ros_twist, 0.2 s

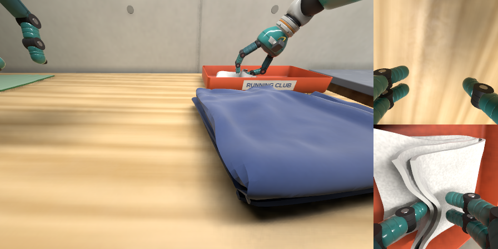R 721 -204 47, 24 53 -81, 9 83 56, 21, tips 0 -19 144, 12 19 145, -12 19 146. L 406 244 133, -5 -8 -100, 99 10 -6, 62, tips 0 40 146, 12 -39 147, -12 -39 147. Base. Head 0 32. Camera 188 0 154, 85 0 -53, 0 -100 0

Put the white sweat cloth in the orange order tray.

right_twist: {linear: {x: -0.004, y: 0.000, z: -0.002}, angular: {x: -0.08, y: 0.02, z: -0.01}}
right_gripper: {position: 0.028}
right_thumb: {thumb_x: 0.000, thumb_y: -0.020, thumb_z: 0.007}
right_index: {index_x: 0.000, index_y: 0.014, index_z: 0.004}
right_middle: {middle_x: 0.000, middle_y: 0.012, middle_z: 0.004}
left_twist: {linear: {x: 0.000, y: 0.000, z: 0.000}, angular: {x: 0.00, y: 0.00, z: 0.00}}
left_gripper: {position: 0.062}
left_thumb: {thumb_x: 0.000, thumb_y: 0.000, thumb_z: 0.000}
left_index: {index_x: 0.000, index_y: 0.000, index_z: 0.000}
left_middle: {middle_x: 0.000, middle_y: 0.000, middle_z: 0.000}
cmd_vel: {linear: {x: 0.000, y: 0.000}, angular: {z: 0.00}}
head: {pan: 0.00, tilt: 0.00}
